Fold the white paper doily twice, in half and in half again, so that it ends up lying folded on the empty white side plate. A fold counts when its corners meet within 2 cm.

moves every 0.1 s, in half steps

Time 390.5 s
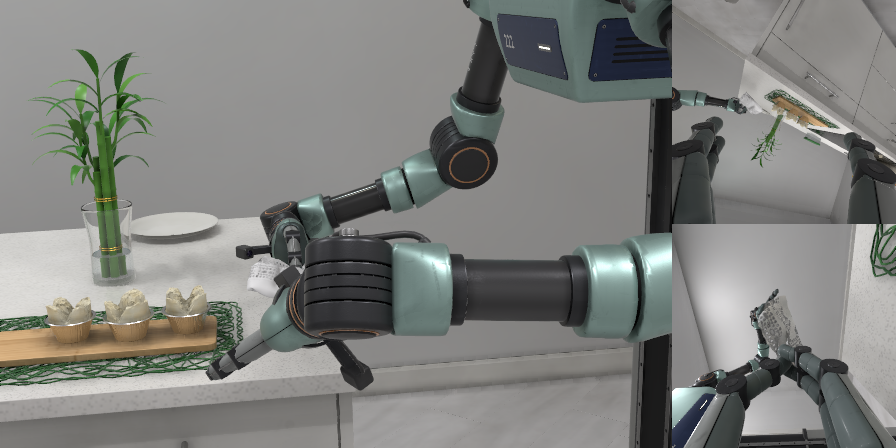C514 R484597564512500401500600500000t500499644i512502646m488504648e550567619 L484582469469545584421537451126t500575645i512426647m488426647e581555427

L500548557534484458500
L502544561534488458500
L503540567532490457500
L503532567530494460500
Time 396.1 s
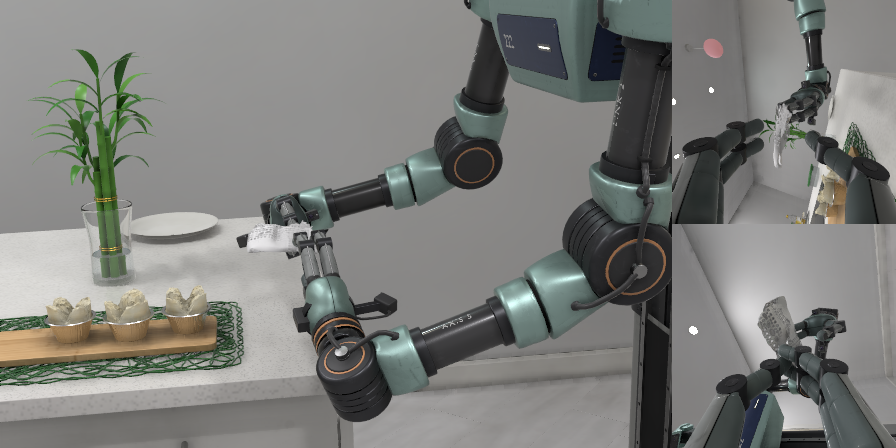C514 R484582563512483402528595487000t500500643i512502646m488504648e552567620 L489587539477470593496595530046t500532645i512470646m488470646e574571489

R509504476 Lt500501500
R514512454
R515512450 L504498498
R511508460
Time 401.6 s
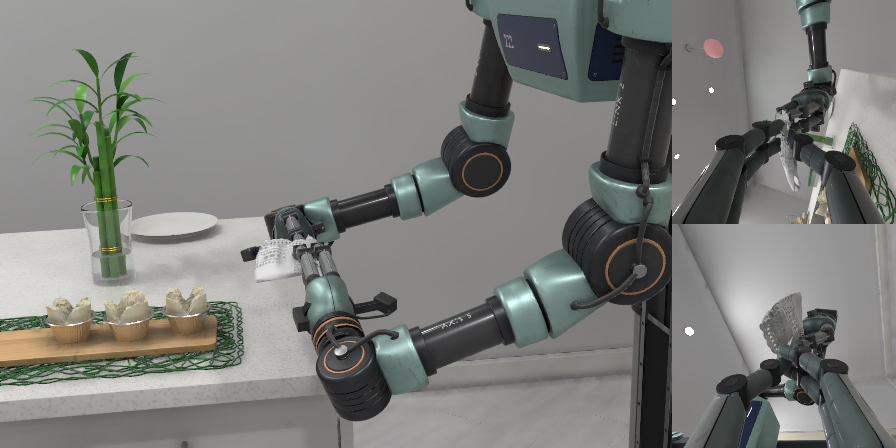C514 R486585554512483402528595487000t500500643i512502646m488504648e554569613 L489587540477470593496595530000t500508647i512493648m488493648e574571489

hold
Lt500494497i500506497m500506497
Lt500500498i500500498m500500498
Lt500506499i500494499m500495499
Lt500508499i500492499m500493499
Lt500508500m500492500
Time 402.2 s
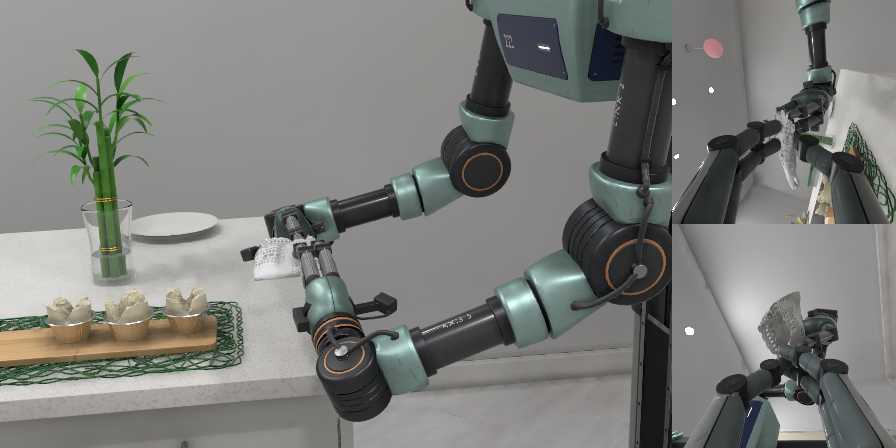C514 R486585554512483402528595487000t500500643i512502646m488504648e554569613 L489587540477470593496595530008t500514646i512488646m488489647e574571489

Lt500504500m500495500
Lt500501500m500498500
hold
L503498497t500507500i500492500m500493500
L504500495
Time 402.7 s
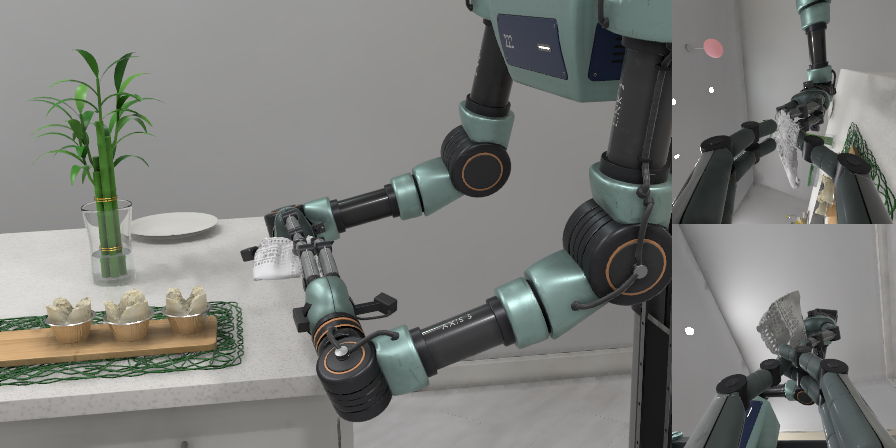C514 R486585554512483402528595487000t500500643i512502646m488504648e554569613 L489587539477470593496595530020t500519646i512482646m488483647e574571489

L505504484t500507500i500493500m500493500
L511508468t500506500i500494501m500493500
L514512454i500496500
L516514449
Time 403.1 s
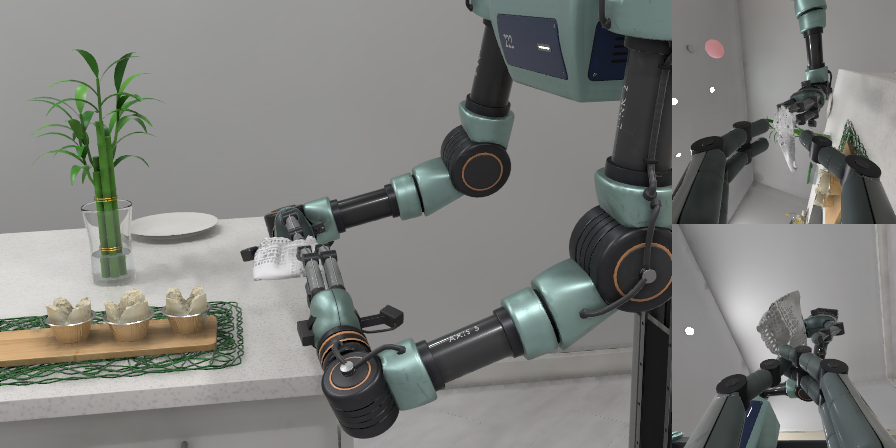C514 R486585554512483402528595487000t500500643i512502646m488504648e554569613 L490589532477470593496595530034t500526646i512476647m488475647e575572484

L514512457
L509504479
hold
L502498501
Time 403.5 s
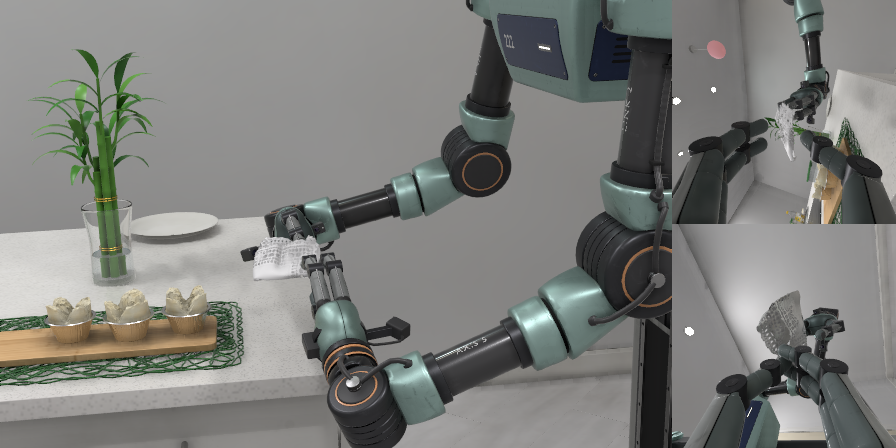C514 R486585554512483402528595487000t500500643i512502646m488504648e554569613 L492591528477470593496595530035t500527646i512475646m488474647e576572480

hold
L502498494495498506500
L503496487488494518500
L505496481483492527500m500501500
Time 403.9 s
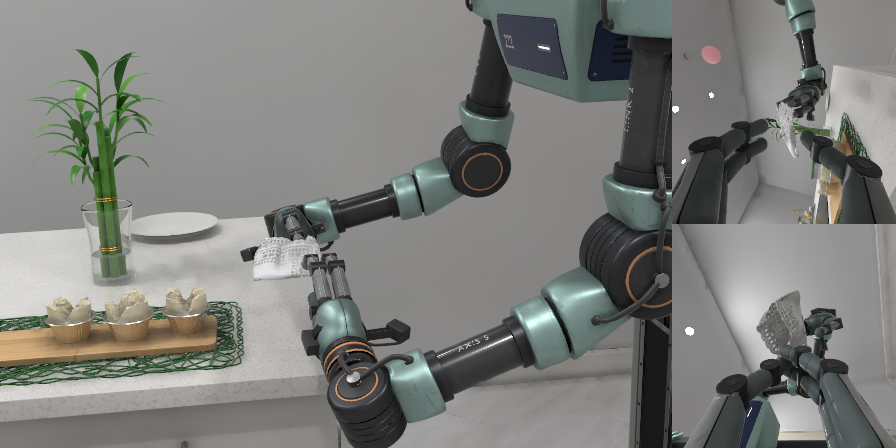C514 R486585554512483402528595487000t500500643i512502646m488504648e554569613 L492590526477474594487596524035t500527646i512475646m488474647e577572479

L505496478480492531500
L504494480479492532500
L504494480479492529500
R500498497498502499500 L504496480479492529500t500499500
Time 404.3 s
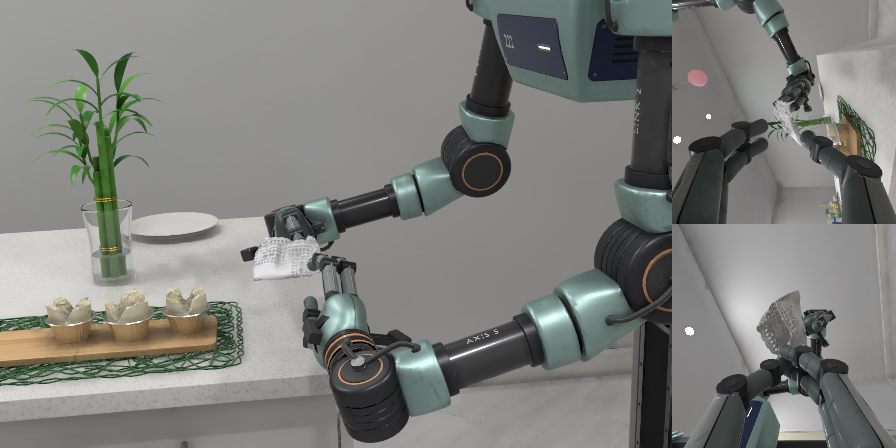C514 R486585554512483402528595487000t500500643i512502646m488504648e554569613 L492590522476483596464593508035t500527646i512475646m488475647e580572476

R495498491500506497500 L504496480480492531500
R493498487499510494500 L504496480480492531500
R491496485499510494500 L504494480482492529500
R491496485499510494500 L504494480480490531500i500501500
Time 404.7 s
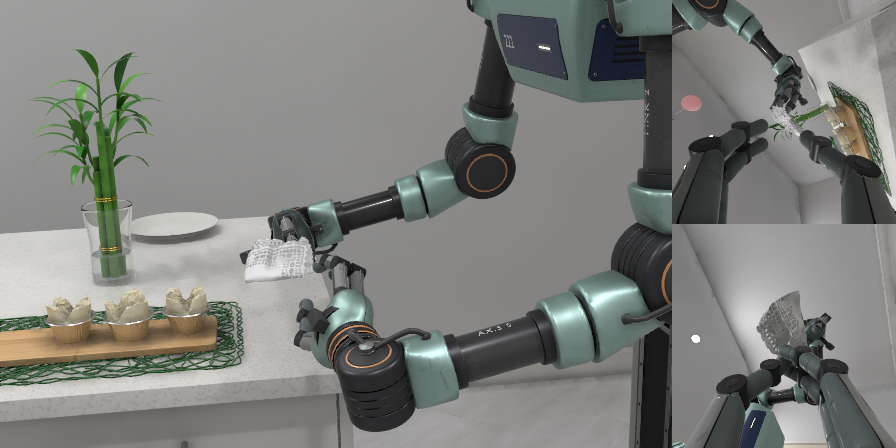C514 R484585552506482402530594484000t500500643i512502646m488504648e556570612 L492590518474490596446584494034t500526646i512475646m488475647e583572472

R491498485499510494500 L502494481480490531500
R493498484499510494500 L502496481480492531500
R491496485499510494500 L501496480480492531500
R491496485499510494500 L501494480480492531500m500501500
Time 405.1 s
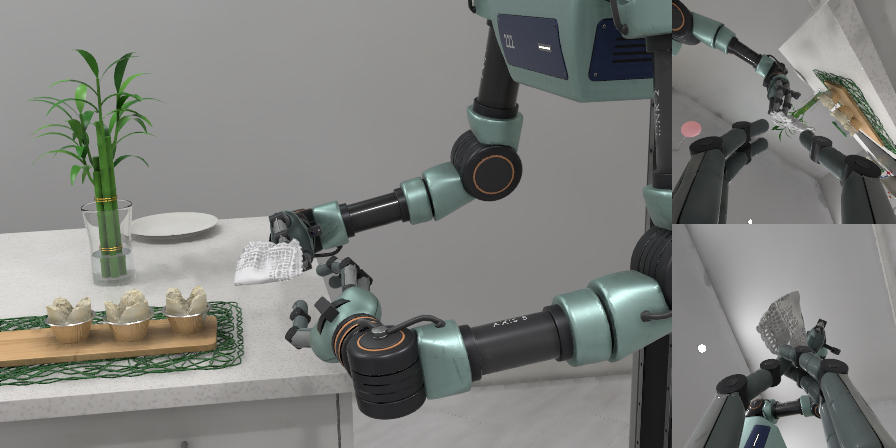C514 R481584548497481402533593481000t500500643i512502646m488504648e558570610 L492589513468498595428565477033t500526646i512476646m488475647e587571468

R491498485499510494500 L501494480480492531500
R493498484499510494500 L499494482480490531500
R491496485499510494500 L499496482480490531500
R491496485499510494500 L499494482482492529500t500499500
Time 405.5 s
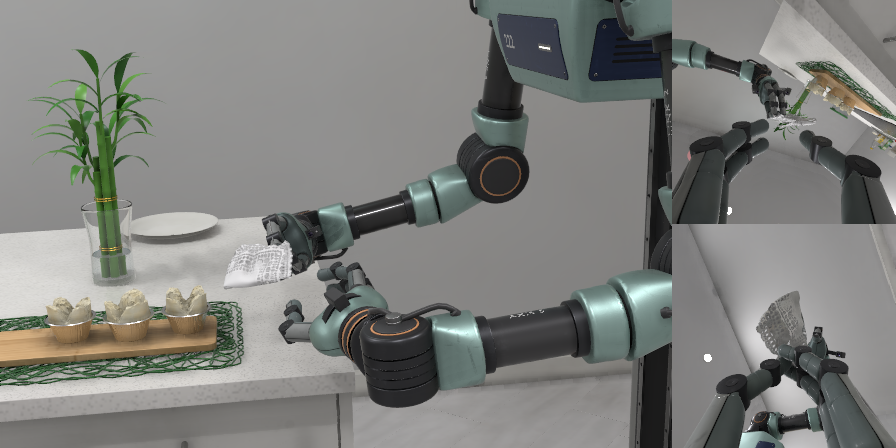C514 R478584545489481402535591478000t500500643i512502646m488504648e560571607 L491588509462504592417543464033t500526646i512476646m488476647e590570464

R491496485499510494500 L498494483480492531500
R491498485499510494500 L497494482479492529500
R491498485499510494500 L495494483479492529500
R493496487499510494500 L495496483482492529500
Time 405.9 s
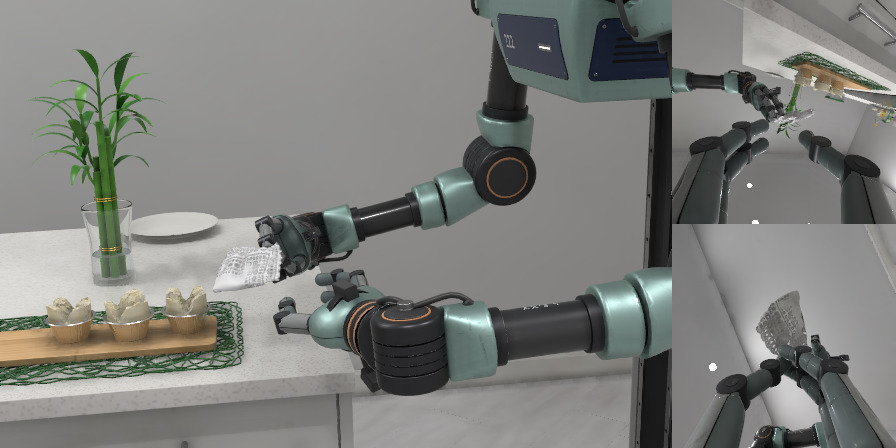C514 R476584541481481404538589475000t500500643i512502646m488504648e562571605 L490587505455508589413518455032t500525646i512476646m488476647e593569461

R491496485499510494500 L493496484480490531500
R491496485499510494500 L491494485480490531500i500501500m500501500
R491496485498510493500 L490494487480492531500
R491498485498508493500 L488498490480492531500
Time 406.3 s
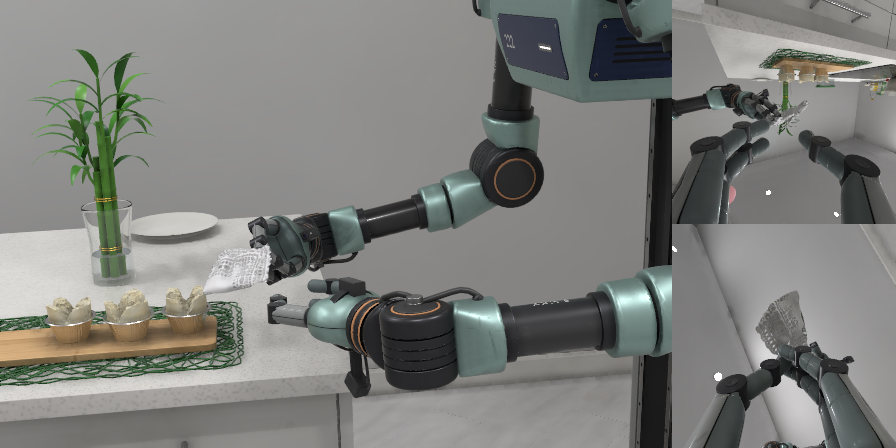C514 R473583538474481405540587471000t500500643i512502646m488504648e564572602 L487587502448510585415491449031t500525646i512476646m488477647e596569459

R491498485499508494500 L485498493480492531500
R490498487499510494500 L484498497480490531500t500499500i500501500
R492496488499510494500 L484498500480490531500
R491496485499510494500 L486500504479490529500
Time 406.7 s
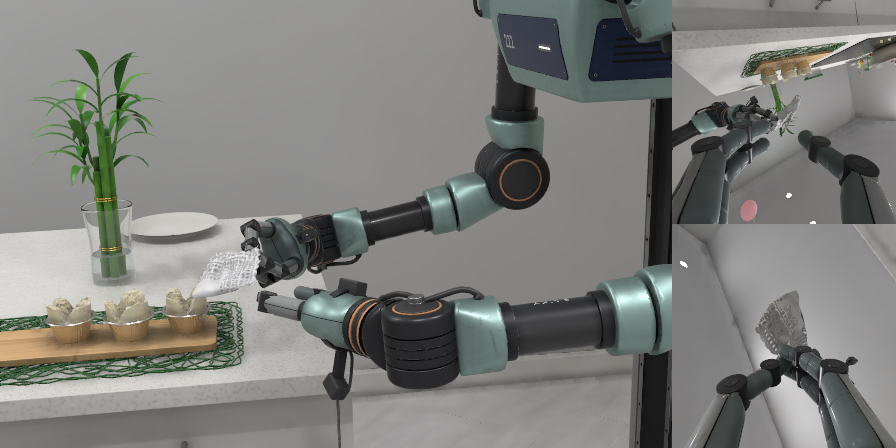C514 R471583535467482407541585468000t500500643i512502646m488504648e566572598 L483587501440509580424464446030t500524646i512477646m488477647e596569461

R491496485499510494500 L485500509479492529500
R491496485499510494500 L484502510480492531500m500501500
R491498485499510494500 L486504511480492531500
R491498485499510494500 L489504514480492531500
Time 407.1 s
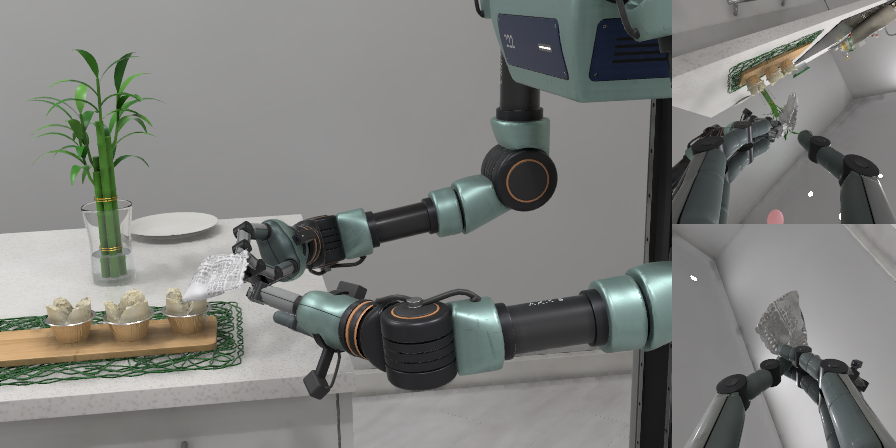C514 R468583532459483410543583465000t500500643i512502646m488504648e567572594 L479588503434506575438440449030t500524646i512477646m488477647e596570467

R493496487499510494500 L490504515479492529500
R493496487499510494500 L492504517479490529500t500499500
R491496485498510496500 L493506518480490531500
R493496489500508497500 L496504515486494524500
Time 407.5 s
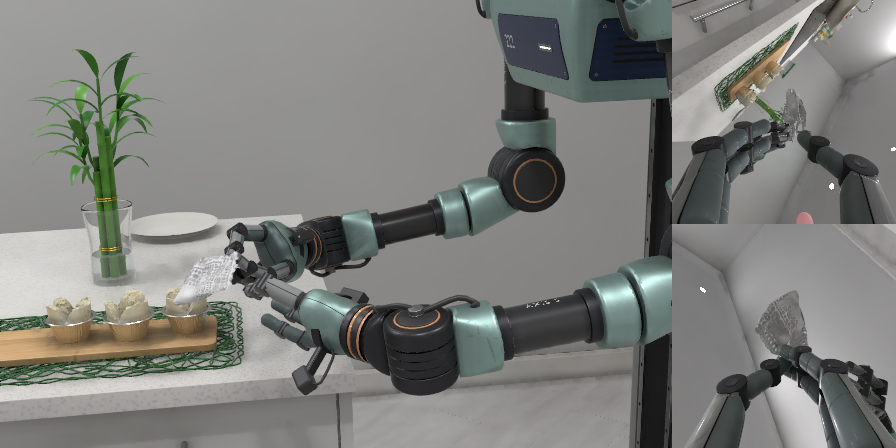C514 R466582529453483414543582461000t500500643i512502646m488504648e569572590 L477589507428501570456422456029t500523646i512477646m488478647e596570474

R497498495
hold
hold
hold
R521492506512492504500 L524494470
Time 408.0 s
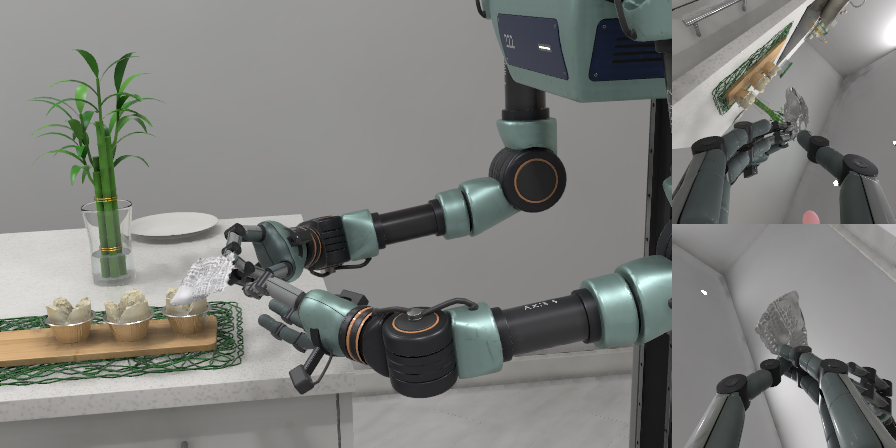C514 R465583528452484414543582461000t500500643i512502646m488504648e570572588 L477589507428500570458420457029t500523646i512477646m488478647e596570475

R538488513525484507500 L546492440
R546488516531482510500 L558490426
R546492516531484510500 L556488427
R542496518532486508500 L553490427
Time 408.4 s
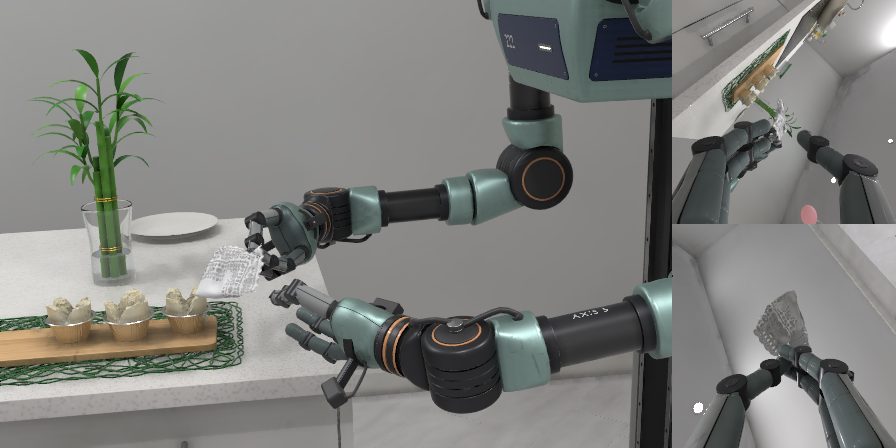C514 R474581531463500407541590484000t500500643i512501646m488504648e574572595 L487587493428500570458420457028t500523646i512477646m488478647e605566458

R538498523534488509500 L552490429
R538498526535488508500 L551490431
R539500529537490509500 L552490429
R533506529537492509500 L554490430
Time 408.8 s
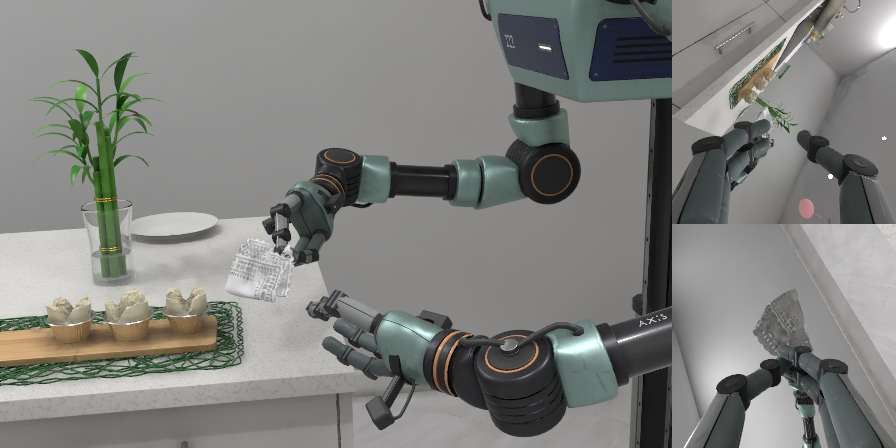C514 R482582536470523408536593511000t500500643i512501646m488504648e578571601 L498586477428501570458420457028t500523646i512477646m488478647e613554438

R527512530535494510500 L550490435
R520514532535496510500 L530492460
R518514535534498512500
R514512537534498512500
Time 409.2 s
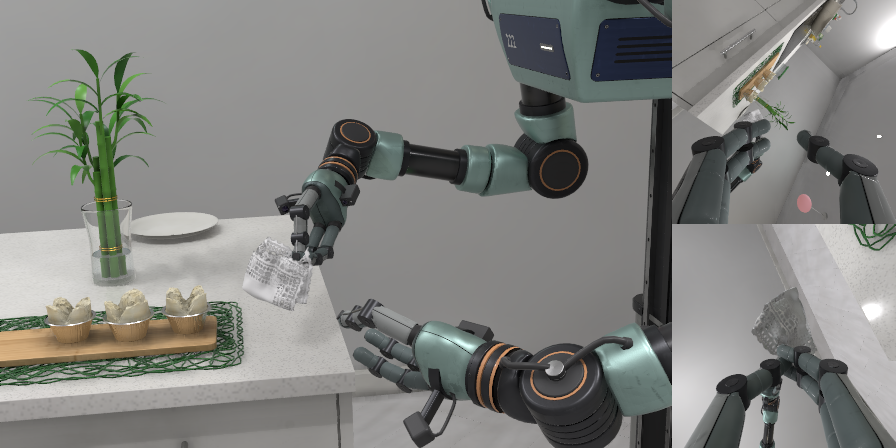C514 R486585542470542414530589534000t500500643i512501646m488504647e582570606 L505584467428500570458420457028t500523646i512477646m488478647e615544427

R513512538534498512500
R507510539533498514500
R507510539533500516500
R503508541535500518500
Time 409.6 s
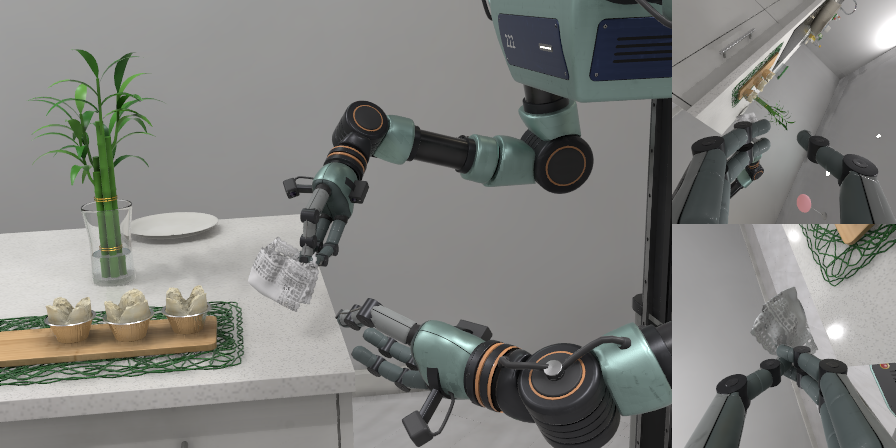C514 R489588552465561429520579558000t500500643i512500646m488504647e585568609 L504584468428500570458420457028t500523646i512477646m488478647e615544428

R501508540532500518500
R497506542532500518500
R496506543532498518500
R496506543532498518500
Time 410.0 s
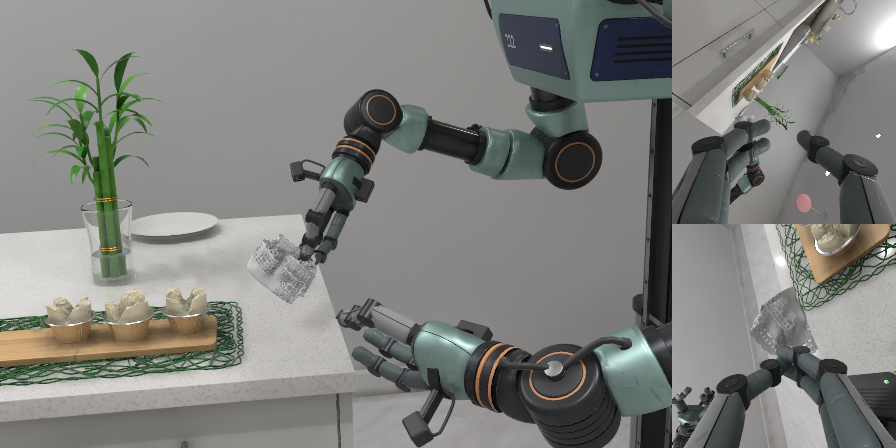C514 R488590561457571444510565576000t500500643i512500646m488504647e588567610 L504584467428500570458420457028t500523646i512477646m488478647e615545428

R495504545532498518500
R493498543533498516500
R493494543533498516500
R495494545533496516500
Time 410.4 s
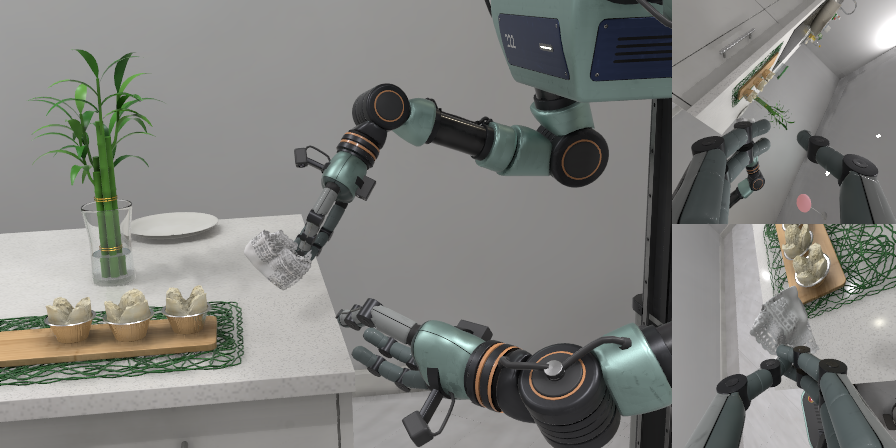C514 R487590570449577461501545589000t500500643i512500646m488504647e591566610 L504584468428500570458420457028t500523646i512477646m488478647e615545428

R495494545533494516500
R492494545534494515500
R492494548534494515500
R492496545534492512500
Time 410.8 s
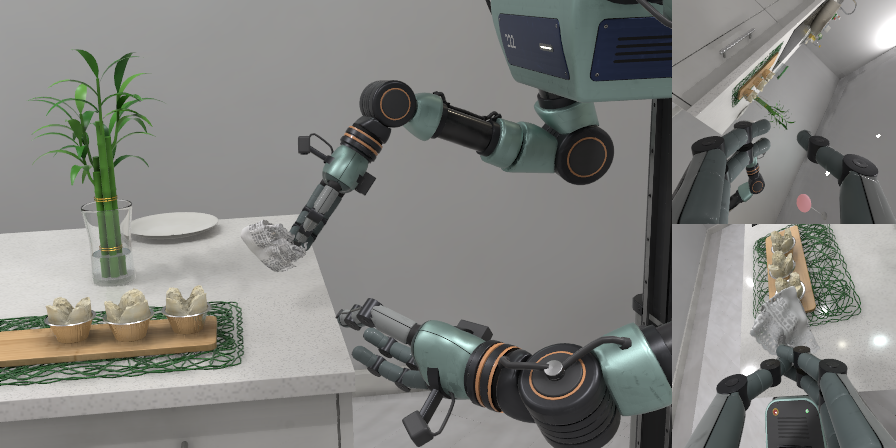C514 R485589579443579476494525597000t500500643i512500646m488503647e593565611 L504584468428500570458420457028t500523646i512477646m488478647e615545428

R493498543532492511500
R493500543535492510500
R492502545537492509500
R493504543536490506500
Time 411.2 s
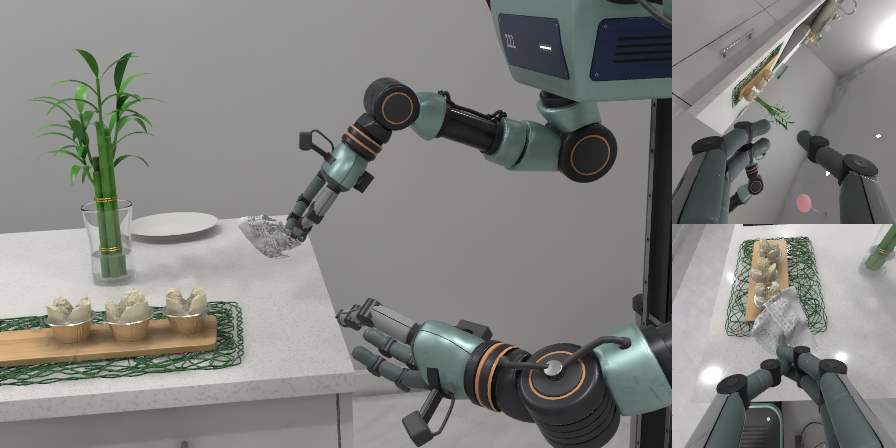C514 R483589589438578493487499599000t500500643i512500646m488503647e594565611 L504584468428500570458420457028t500523646i512477646m488478647e615545428

R492506542535490505500
R492508542533490504500
R490510544534490502500
R494508546536488500500
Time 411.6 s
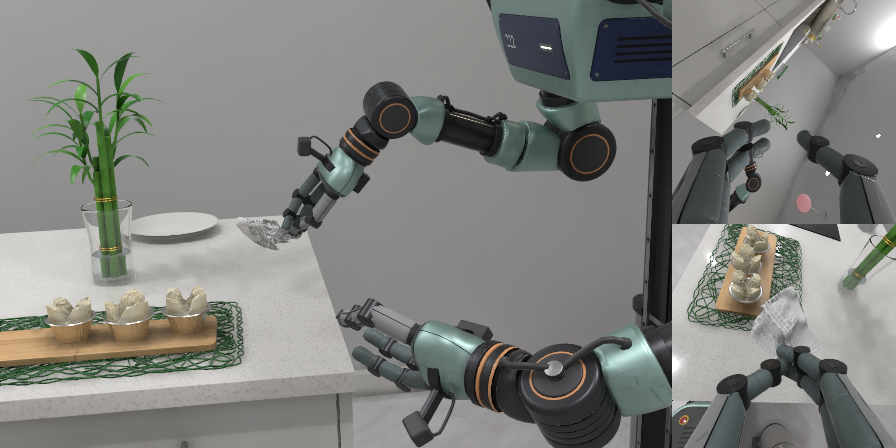C514 R481591599436576509478470593000t500501643i512500646m488504647e594565613 L504584468428500570458420457028t500523646i512477646m488478647e615545428

R496504543534488499500
R496504546535488498500
R495506547535488498500
R494512549535488498500
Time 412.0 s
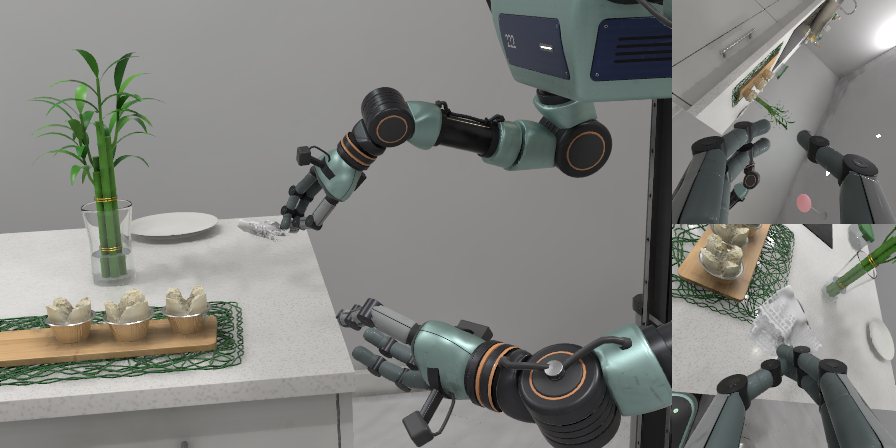C514 R481592609436573523469448580000t500501643i512500646m488504647e593564618 L504584467428500570458420457028t500523646i512477646m488478647e615545428

R494516552534488496500
R495520557535488495500
R496524566535488495500
R494530575532488495500
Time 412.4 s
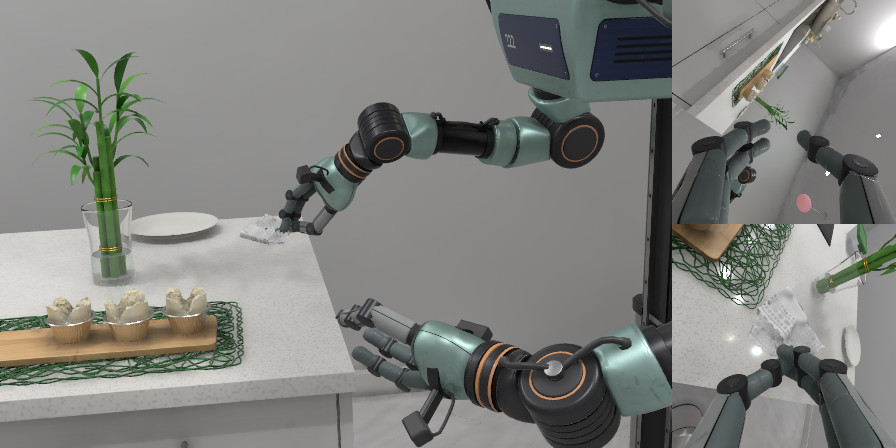C514 R479596622436568535461431561000t500501643i512500646m488504648e592561626 L504584467428500570458420457028t500523646i512477646m488478647e615545428

R492534586532488495500
R491534593529490495500
R494530590525492497500
R493528595523492498500
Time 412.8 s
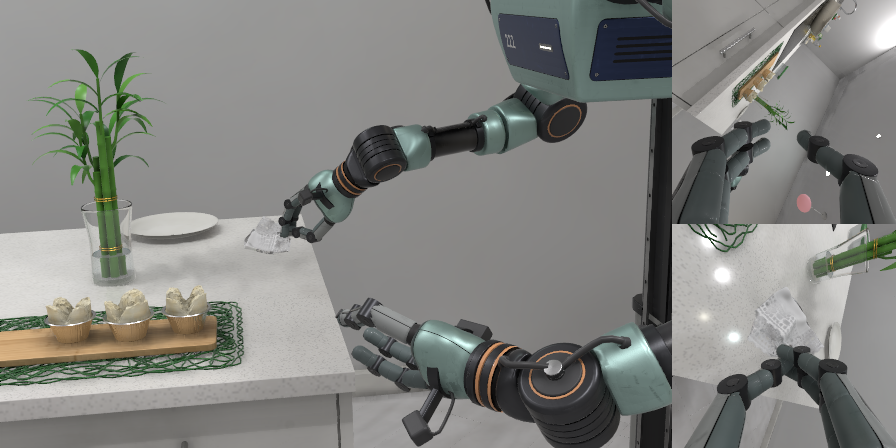C514 R478603641435562544454422542000t500501643i512500646m488505648e589552643 L504584468428500570458420457028t500523646i512477646m488478647e615545428

R494524587517494498500
R496514556508496499500
hold
hold
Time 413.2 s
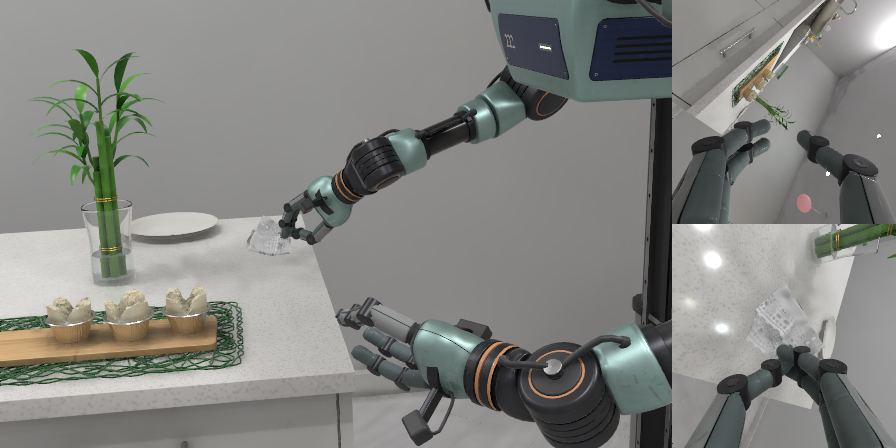C514 R477607654434559546452419534000t500501643i512500646m488505648e585545652 L504584468428500570458420457028t500523646i512477646m488478647e615545428

hold
hold
hold
hold
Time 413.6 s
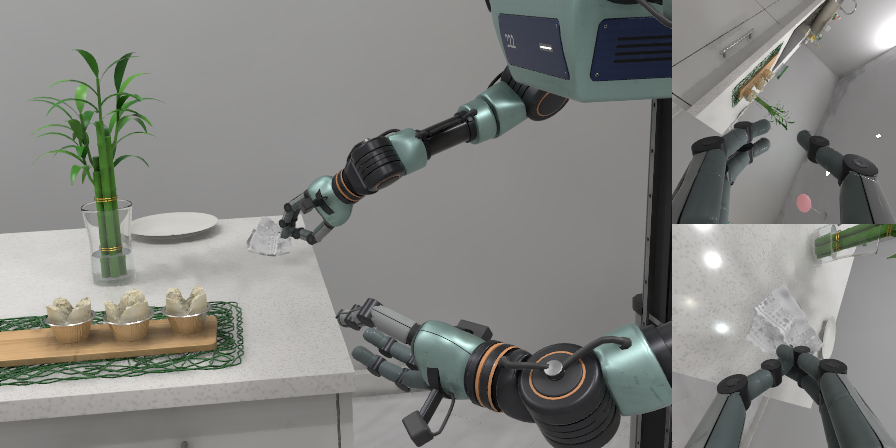C514 R477607653434559546452419534000t500501643i512500646m488505648e586545651 L504584468428500570458420457028t500523646i512477646m488478647e615545428

hold
hold
hold
hold
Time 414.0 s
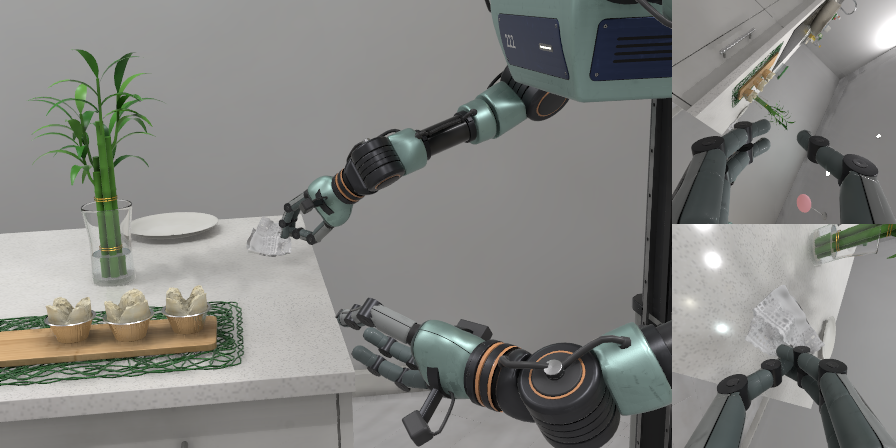C514 R477607653434559546452419534000t500501643i512500646m488505648e586545651 L504584468428500570458420457028t500523646i512477646m488478647e615545428

hold
hold
hold
hold
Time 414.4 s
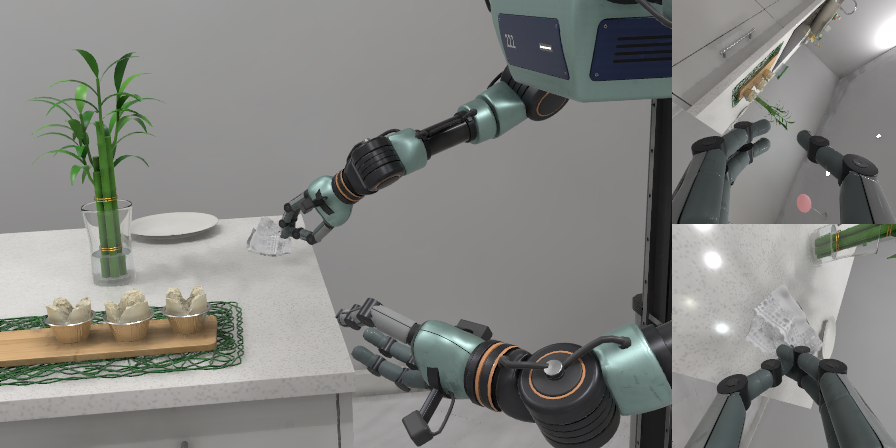C514 R477607653434559546452419534000t500501643i512500646m488505648e586545651 L504584468428500570458420457028t500523646i512477646m488478647e615545428

hold
hold
hold
hold
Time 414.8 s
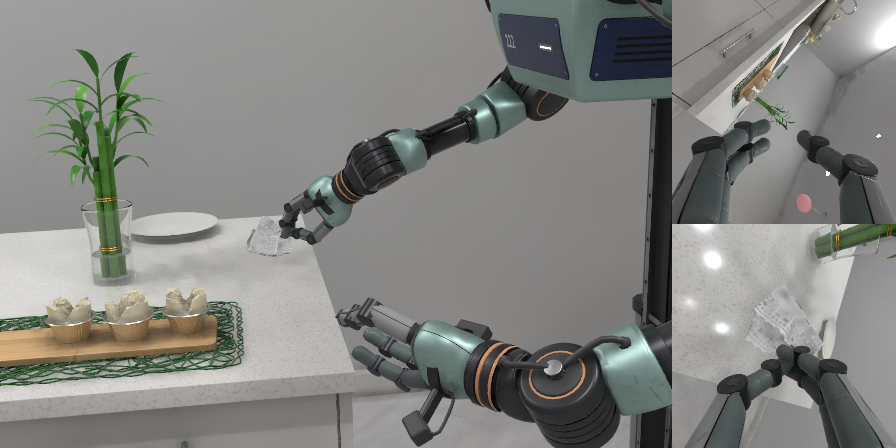C514 R477607653434559546452419534000t500501643i512500646m488505648e586545651 L504584468428500570458420457028t500523646i512477646m488478647e615545428

hold
hold
hold
hold
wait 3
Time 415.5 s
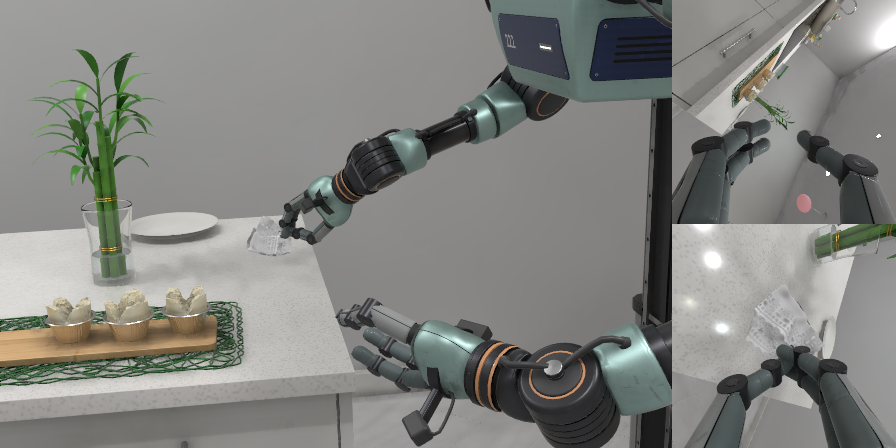C514 R477607653434559546452419534000t500501643i512500646m488505648e586545651 L504584468428500570458420457028t500523646i512477646m488478647e615545428

hold
hold
hold
hold
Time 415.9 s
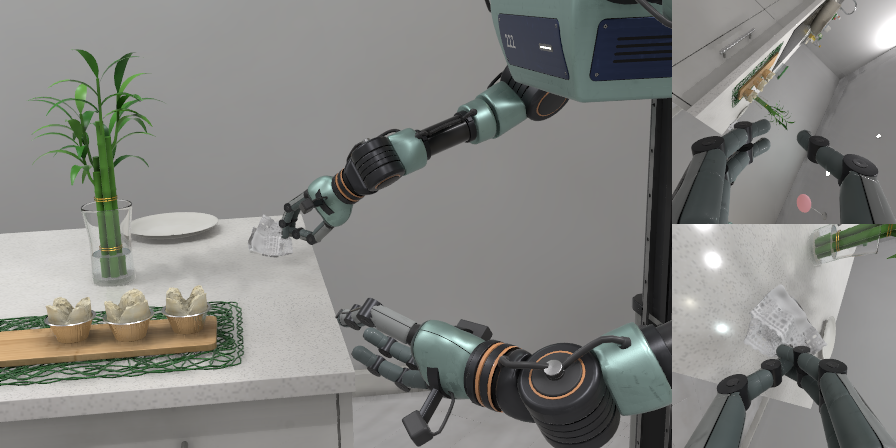C514 R477607653434559546452419534000t500501643i512500646m488504648e586545651 L504584468428500570458420457028t500523646i512477646m488478647e615545428

hold
hold
hold
hold
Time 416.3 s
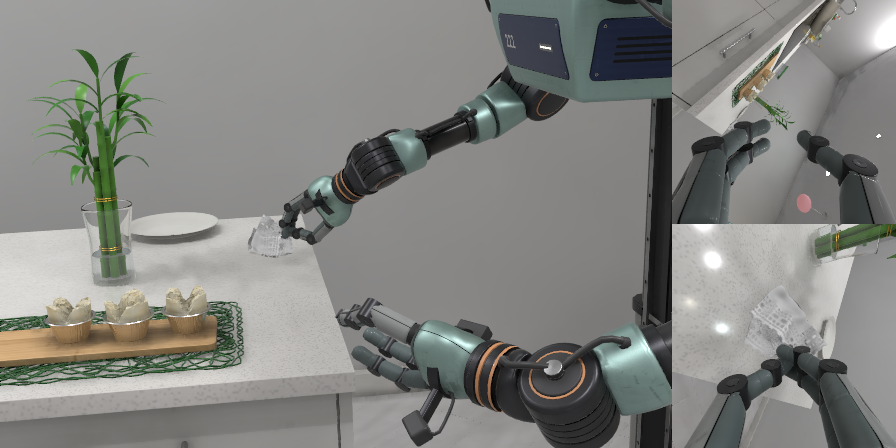C514 R477607653434559546452419534000t500501643i512500646m488505648e586545651 L504584468428500570458420457028t500523646i512477646m488478647e615545428

hold
hold
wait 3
R500512500490508502500
R498524499481516505500
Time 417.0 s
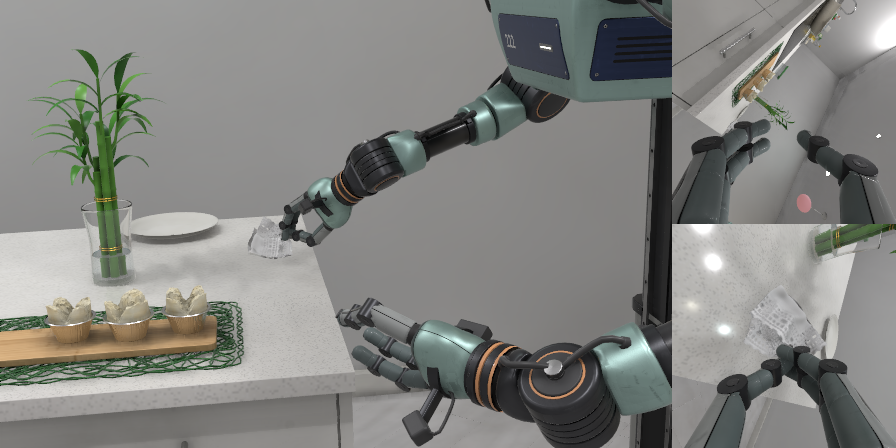C514 R477608653435560546454420539000t500501643i512500646m488504648e585546651 L504584468428500570458420457028t500523646i512477646m488478647e615545428

R497528500475520506500
R497528500474520507500
R500530500475520506500
R500528500476518504500
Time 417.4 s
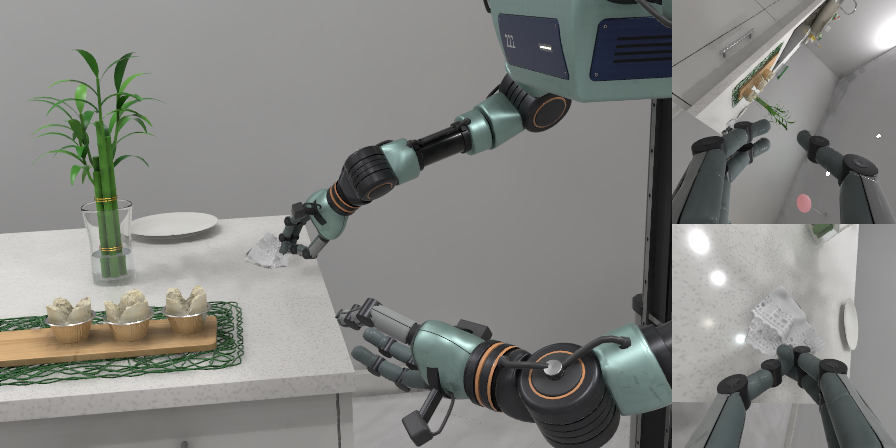C514 R476615653439566544465428560000t500501643i512500646m488505648e584549647 L504584468428500570458420457028t500523646i512477646m488478647e615545428

R500524500485512503500
R500516500
R499506502
R498494506t500515491
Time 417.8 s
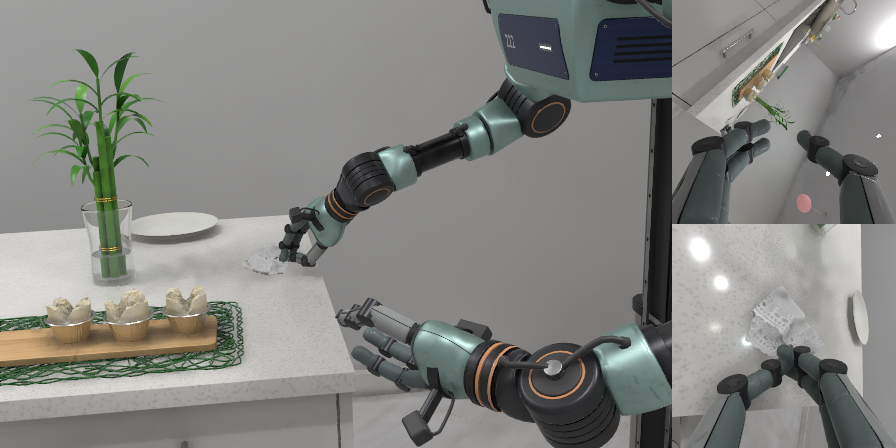C514 R476618653440567543468430564000t500501643i512500646m488505648e583551645 L504584468428500570458420457028t500523646i512477646m488478647e615545428

R498490509t500507495i500493495m500487492
R498492509t500499500i500500499m500494496
R499492507t500484503i500514501m500509499
R503492505t500489504i500508502m500502499
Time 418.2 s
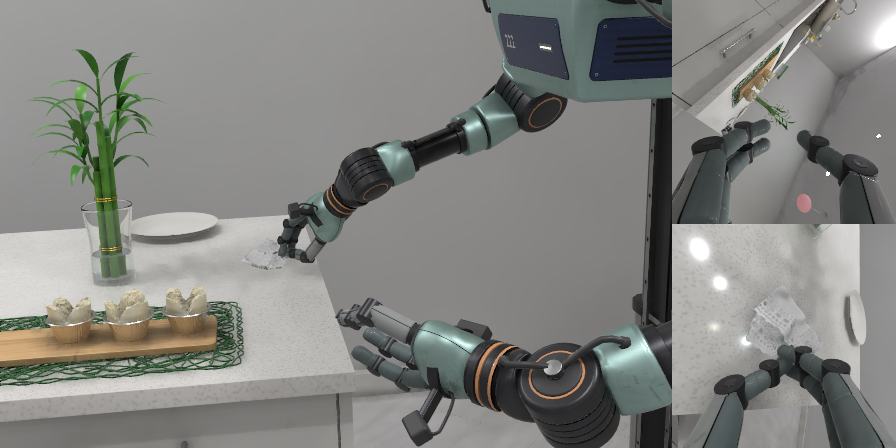C514 R475616655440567543468430564000t500499642i512502644m488508647e583549648 L504584468428500570458420457028t500523646i512477646m488478647e615545428

R514496496t500479504i500518502m500511499
R523498488t500472503i500526501m500517499
R536496478t500482500i500518500m500514499
R540492473t500493499i500508500m500508500
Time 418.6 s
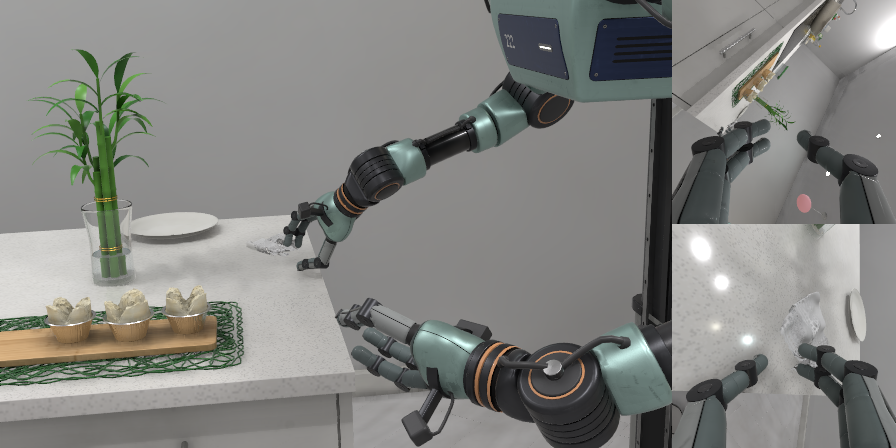C514 R481616652440567543468430564034t500473646i512525646m488523646e586548648 L504584468428500570458420457028t500523646i512477646m488478647e615545428

R528494481t500501500
Rt500503500i500498500
hold
R499500502
